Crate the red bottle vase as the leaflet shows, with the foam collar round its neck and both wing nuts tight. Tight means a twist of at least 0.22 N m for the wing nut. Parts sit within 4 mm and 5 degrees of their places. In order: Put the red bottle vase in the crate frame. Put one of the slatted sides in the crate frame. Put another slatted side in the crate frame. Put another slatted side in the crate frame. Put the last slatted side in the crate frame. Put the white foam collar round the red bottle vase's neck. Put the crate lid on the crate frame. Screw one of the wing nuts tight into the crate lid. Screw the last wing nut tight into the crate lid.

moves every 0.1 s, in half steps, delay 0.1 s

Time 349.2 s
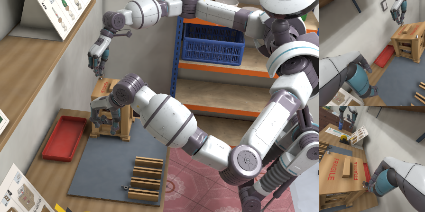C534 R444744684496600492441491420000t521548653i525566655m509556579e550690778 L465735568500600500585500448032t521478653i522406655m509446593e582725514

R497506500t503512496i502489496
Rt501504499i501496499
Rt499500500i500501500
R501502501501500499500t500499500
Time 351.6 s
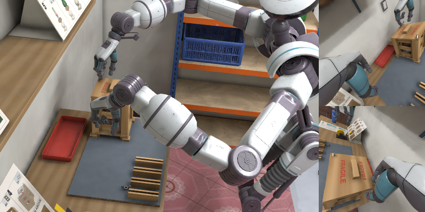C534 R452745683500600500430500428022t521528653i523586655m509555593e552684781 L465735567500600500585499448032t521478653i522406655m509446593e582726514

R484496532500506500500i499503500
R500500537500506500500
R511502537
R524502530501504501500i499499500
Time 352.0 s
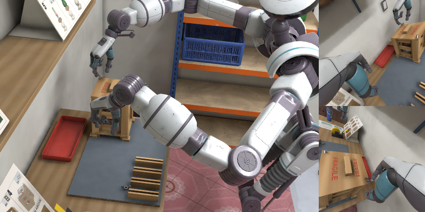C534 R449744689501600499427500431024t521528653i522590655m509555593e552684782 L465735567500600500585500448032t521478653i522406655m509446593e582726514

R534500517500506500500i500498500
R541498502500506500500i500497500e520486526
R542498483500504500500i500495500e513484516
R531500469500504500500
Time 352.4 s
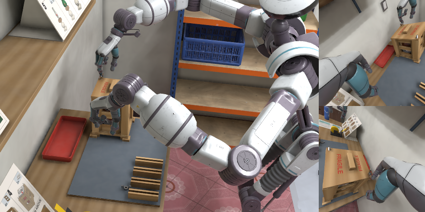C534 R455745693500600499425500434025t521528653i522592655m509555593e557682788 L465735568500600500585500448032t521478653i522406655m509446593e582726514

R519502459500504500500i500495499
R502502456501504499500
R486500460501504499500
R472500469499504499500i499502500
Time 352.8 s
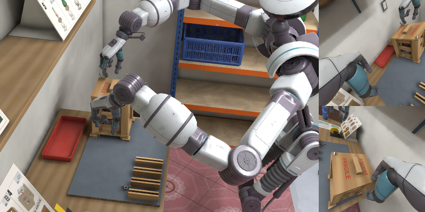C534 R459745686500600500422500437022t521528653i523585654m509555593e556681787 L466735568500600500585500448032t521478653i522406655m509446593e582726514

R465500481499504499500i499503501
R460500500500506500500i499504501e485496476
R463500511i499505501e490494484
R477500511i499505500
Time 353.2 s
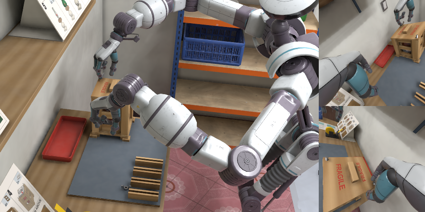C534 R452744682501600500420500440022t521528653i522585655m509555593e552681780 L465735567500600500585499448032t521478653i522406655m509446593e582726514

R491504506500502500500i499504500
hold
hold
R497500517501502501500
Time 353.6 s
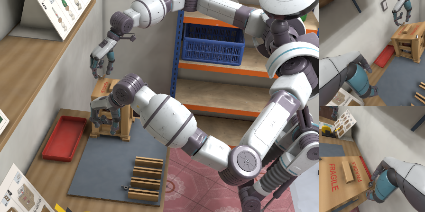C534 R449744683501600499419500441024t521528653i522590655m509555593e551680779 L465735568500600500585500448032t521478653i522406655m509446593e582726514

R494500534501504501500i499499500
R501500541500506500500i500498500
R513504538i500497500
R530502527500504500500
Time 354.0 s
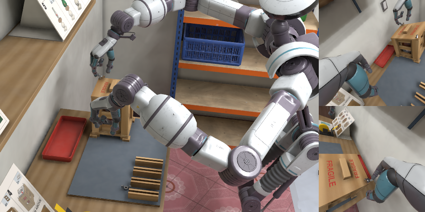C534 R449744689500600500418500443025t521528653i522592655m509555593e553681782 L465735567500600500585500448032t521478653i522406655m509446593e582726514

R540502511500506500500i500495499
R542500494500506500500e517486520
R538500482500504500500i500494499
R528498469500504500500
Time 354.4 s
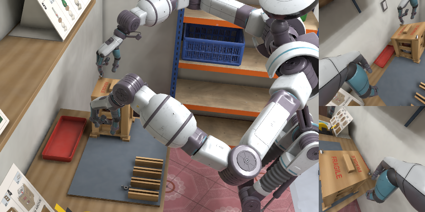C534 R456745692500600500416500446024t521528653i522590655m509555593e558680788 L465735568500600500585500448032t521478653i522406655m509446593e582726514

R516500462501504499500i500496500
R500500458501504499500
R486500460500504500500i499500500
R473500470500504500500i499502500
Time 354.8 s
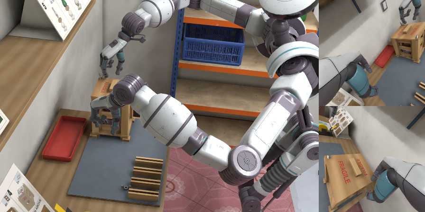C534 R460745685500600500414500450021t521528653i523584654m509555593e556678786 L465735568500600500585500448032t521478653i522406655m509446593e582726514

R465500484500504500500i499504500e480498472
R462502498500504500500i499505500e486496477
R465502513500506500500i499506501
R474502528500506500500i499506501
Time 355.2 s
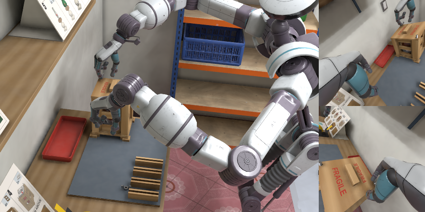C534 R453745681500600500412500452021t521528653i523584654m509555593e552678780 L466735567501600500585499448032t521478653i522406655m509446593e582726514

R489504537500506500500i499505501
R504502538i499503500
R517500534500506500500i499501500
R530500524500506500500
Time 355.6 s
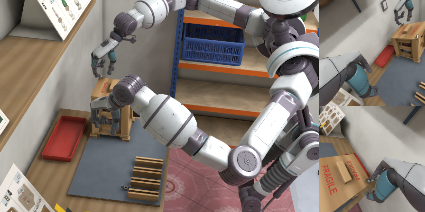C534 R450745687500600500410500455025t521528653i522591655m509555593e553679782 L465735567500600500585500448032t521478653i522406655m509446593e582726514

R537498511500506500500i499497499e520488526
R538500496500506500500i500495499
R535502482500504500500i500494499
R526500466500504500500i500494499
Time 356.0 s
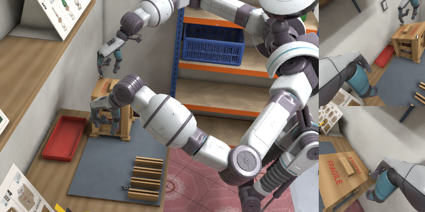C534 R457745690500600499408500460026t521528653i521593655m509555593e557678787 L465735568501600500585500448032t521478653i522406655m509446593e582726514

R514500458501504499500i500494499
R497502455501504499500i500496500
R482502459500504500500e476494465
R470502473i499501501
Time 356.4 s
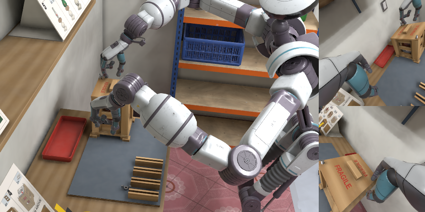C534 R460745683500600500407500463022t521528653i523585654m509555593e555677784 L466735568500600500585500448032t521478653i522406655m509446593e582726514

R463500489500502500500i499503501
R462504507i499504500
R465502518i499505500
R474500525i499505500
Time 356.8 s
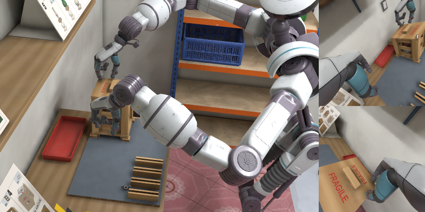C534 R453745680500600500406500465021t521528653i523584655m509555593e551677778 L466735567500600500585499448032t521478653i522406655m509446593e582726514

R486498525t500502500i499500501
R491500514t500505500i500495500
R492500500t500508500i500501500
R492502491t500503500i500498499
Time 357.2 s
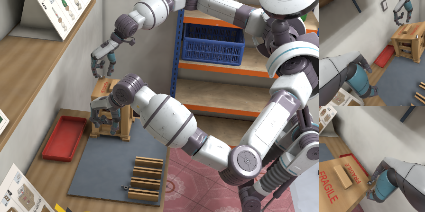C534 R450745684500600499406500465020t521530653i522586655m509555593e551678779 L465735568500600500585500448032t521478653i522406655m509446593e582726514

R493504490t500502499i501494499m500500499
R496504493t501506498i502487498m500499496e494494491
R497500497t500499500i500501500m500499500
R499498499t500501501i500502501m500500501
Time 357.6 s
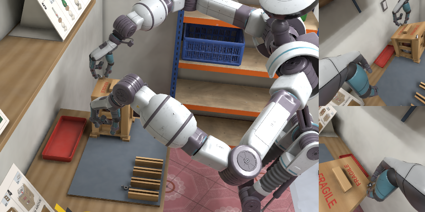C534 R448746683500600500406500465011t522535652i523580654m509554591e550678777 L465735568500600500585499448032t521478653i522406655m509446593e582726514

Ri499501501
Rt500502501i500498501
Rt499503500i500496500
Rt500505499i501496499
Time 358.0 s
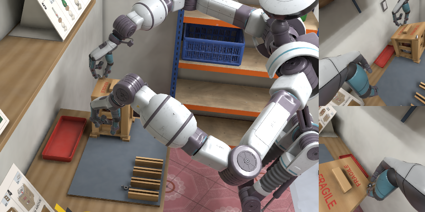C534 R448746683500600500406500465011t522536653i523580655m509554592e550678777 L465735568500600500585500448032t521478653i522406655m509446593e582726514

R500500500500506500500t500501500i500499500
R500500500500522500500t500502500i500498500
R500500500500538500500t501507498i501493498m500500498
R501500499500550500500t501513496i502487496m500499496
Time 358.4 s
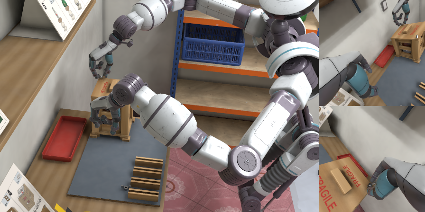C534 R448746683500600499404500472007t521539653i523578655m509554592e549678776 L465735568500600500585500448032t521478653i522406655m509446593e582726514

R501500496500554500500t500499501i500501501m500500501e483480466
R500500497503556500500t501499500i499503501
R500502497503556500500t502503499i499500500m500501500
R499504499503556500500i500498499m500500496
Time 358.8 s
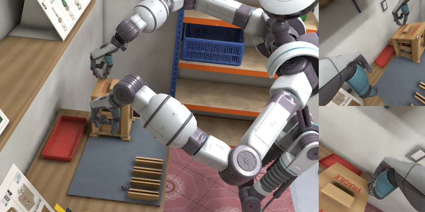C534 R448746683500600499401500510005t520540653i524575655m509554592e547674771 L465735568500600500585500448032t521478653i522406655m509446593e582726514

R499500499503556500500t502502500e478492449
R500500497503556500500t502503500m500500496
R500500497503556500500t503504500m500500496e478494443
R500502497501558499500m500500496
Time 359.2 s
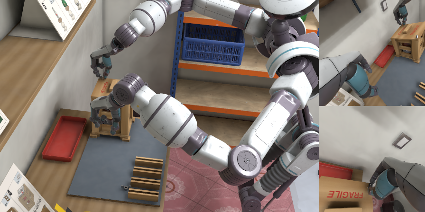C534 R448746683500600499413500549004t520540653i524575654m509554588e542674761 L465735568500600500585500448032t521478653i522406655m509446593e582726514

R500500497501556499500t502503500m500500496
R499500499503554500500i500499500m500500498e480502441
R499502499503552500500t503501500i500499500m500500501
R500500497501550499500
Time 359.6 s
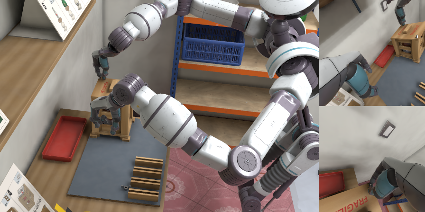C534 R448746683499600499440500580004t518541653i524575654m509555583e537674750 L465735568500600500585499448032t521478653i522406655m509446593e582726514

R500502497501548499500t504501500i499500500m500500503
R499502499501546499500t504500500m500500503e487504445
R500500500501542499500m500500504e492488449
R501500499501536499500e493484453
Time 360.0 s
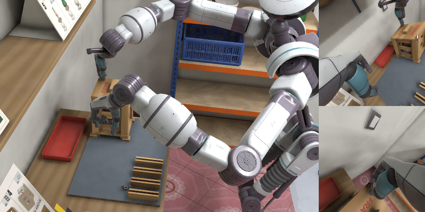C534 R448746682499600499471501596005t516540653i524576654m509554586e534676739 L465735568500600500585499448032t521478653i522406655m509446593e582726514

R500502497501526499500i500501500m500500503
R501500499501514499500
hold
Ri499499500
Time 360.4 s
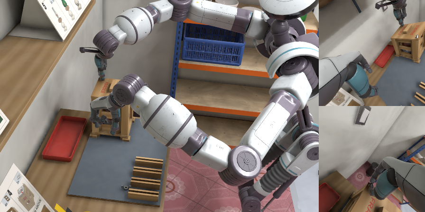C534 R448746682500600500489500599005t514540652i525576654m509554590e533675733 L465735567500600500585499448032t521478653i522406655m509446593e582726514

Rt507501500
R500500500500492500500t507502500i499499500m500500499 L504506499500504500500t500498500i500503500
R500500500500468500500 L508520497500512503500t500494500i500507500
R500500500500446500500t507501501i499500500e514480554 L514536494500520506500t500491500i501510500
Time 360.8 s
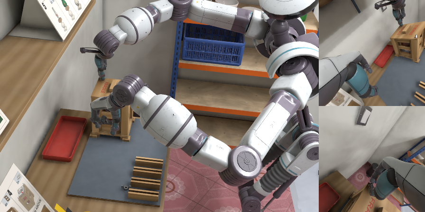C534 R448746682500600500484500599005t515540652i524576655m509554590e533675733 L466736567500600500584500446030t521477653i522407655m509446593e582726514

R500500500500436500500 L520552494500528506500t500489500i501511500
R500492500499446501500m500500501 L523562494500532506500t500491500i501506500
R500470500499470501500t503499500i500501500m500500503e513476535 L524570493500534506500t500498500i501504500
R504444501497484500500e514462526 L523568492500536506500t500498500i500502500
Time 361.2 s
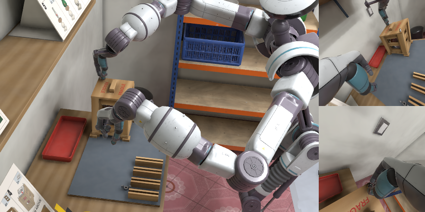C534 R448745682500600500446499584004t521540653i524576655m509554590e537671745 L470747566495600500571503429013t521466653i523418655m509446593e588730511

R523428503499480499500e521454538 L524566493500536506500i500504499
R549432510500472500500 L524560496501536507500t500501500i500501500
R579464520500468500500m500500501 L528562497501536507500t500501500
R597488527499468499500e545484596 L527560496500534506500t500496499i500504499m500500499
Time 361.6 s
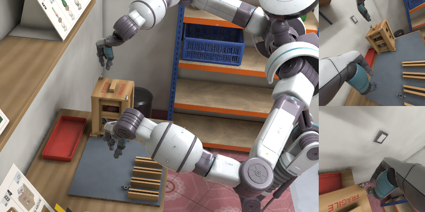C534 R455731683499600500432499573006t522539653i524577655m509554592e541662754 L475761565490599502548507413012t521466653i523420655m509446593e593735510

R605502529499470499500e549486595 L527564496499534504500t500500501i500499500m499500500
R606506524499470499500e551490591 L524564496500536506500t500499500
R607514520500468497500e548502582 L523570494500536506500i500497501m500500501
R607510517500468497500e549502578 L520566492500534506500
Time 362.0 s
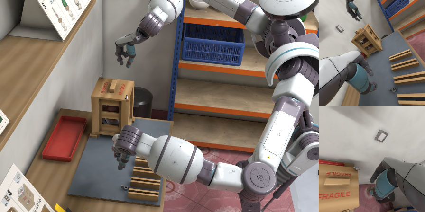C534 R478732689498600500417499555006t522539653i524577655m509554593e552659774 L481776564486599505523509403012t521465653i523420655m508446593e597740510

R609514519500470497500e551504574 L524570490499532504500
R609518522499470496500e552512572 L523570492499528504500
R606514522499470496500e556514571 L514562497499516501500
R598510522500472497500e555512564 L504544501500506500500
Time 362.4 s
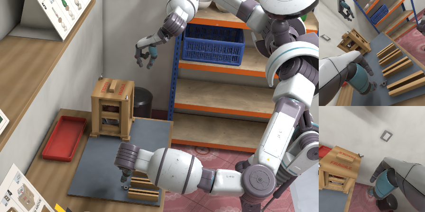C534 R501734692499600500406499534006t522539653i524577655m509554593e563660790 L485790562483598509501509400011t521464653i524419655m509446593e599744512

R578510519500478497500e548506551 L501522501
R554508514500484497500
R525506509
R504500501
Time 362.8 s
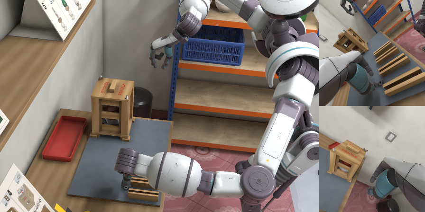C534 R517736696499600500402499520006t522539653i524577655m509554593e573662800 L486794563483598509500509400011t521464653i524419655m509446593e599747513

hold
hold
hold
hold
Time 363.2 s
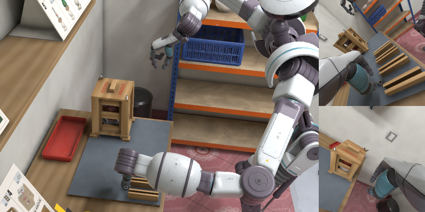C534 R516736696500600500402500520006t522539653i524577655m509554593e574662801 L485794563483598509500509400011t521464653i524419655m509446593e599746513

R501500501
hold
hold
L499504499494496500500
L500508500487490501500
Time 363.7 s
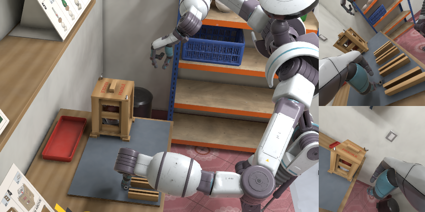C534 R516736696500600500402500520006t522539653i524577655m509554593e574662801 L485794563483598509500509400011t521464653i524419655m509446593e599746513

L500510503482484501500
L503510503479482501500
L501508501483486503500
L501506501489490503500
